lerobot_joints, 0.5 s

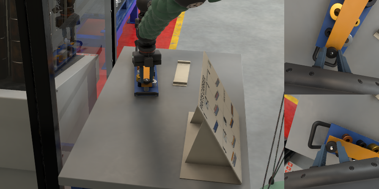R joints 50 45 -68 89 63 -81 -2, 800 -313 72, 0 0 -100, -67 74 0, 28. L joints 86 25 -123 93 -97 55 0, 751 63 72, 0 0 -100, -95 -31 0, 28. Torso joints 897. Base. Camera 564 1798 939, 10 -87 -47, -99 -12 1
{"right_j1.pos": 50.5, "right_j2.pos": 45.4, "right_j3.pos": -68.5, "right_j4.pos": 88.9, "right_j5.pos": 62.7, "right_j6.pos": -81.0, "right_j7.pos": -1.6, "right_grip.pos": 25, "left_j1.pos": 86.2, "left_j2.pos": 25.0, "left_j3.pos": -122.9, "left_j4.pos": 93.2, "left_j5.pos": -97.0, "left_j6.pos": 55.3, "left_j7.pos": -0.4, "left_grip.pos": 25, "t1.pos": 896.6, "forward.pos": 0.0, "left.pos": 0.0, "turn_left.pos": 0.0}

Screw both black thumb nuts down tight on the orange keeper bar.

{"right_j1.pos": 45.6, "right_j2.pos": 43.6, "right_j3.pos": -60.7, "right_j4.pos": 88.6, "right_j5.pos": 59.3, "right_j6.pos": -84.8, "right_j7.pos": 59.2, "right_grip.pos": 15, "left_j1.pos": 87.4, "left_j2.pos": 24.3, "left_j3.pos": -124.9, "left_j4.pos": 93.2, "left_j5.pos": -95.9, "left_j6.pos": 54.1, "left_j7.pos": -62.8, "left_grip.pos": 14, "t1.pos": 897.3, "forward.pos": 0.0, "left.pos": 0.1, "turn_left.pos": 0.0}
